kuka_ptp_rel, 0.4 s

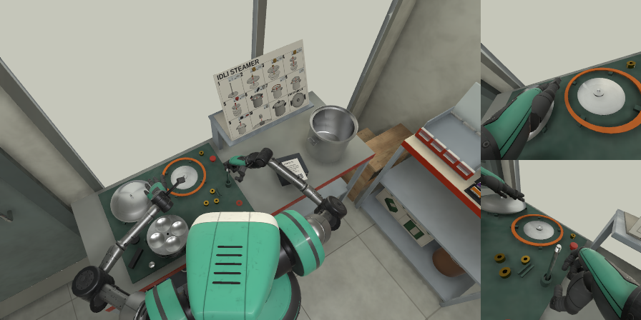R joints 17 51 -8 116 65 -68 17, 484 -225 55, -9 33 -94, 97 26 0, 19, tips 17 23 106, 17 70 108, 6 44 74, -10 40 66, -21 39 60. L joints 76 40 -79 109 37 -75 92, 547 56 60, 7 -25 -97, -96 -26 0, 28, tips 56 -104 74, 26 -140 101, 4 -154 102, -17 -145 98, -39 -120 89. Torso joints 230. Base. Camera -116 91 1252, 46 -28 -84, -52 -86 0

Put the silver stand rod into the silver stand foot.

R: PTP_REL {A1 0.08, A2 -0.13, A3 -0.25, A4 -0.10, A5 -0.21, A6 0.11, A7 0.03}
R: GRIP(18.7)
L: GRIP(28.3)
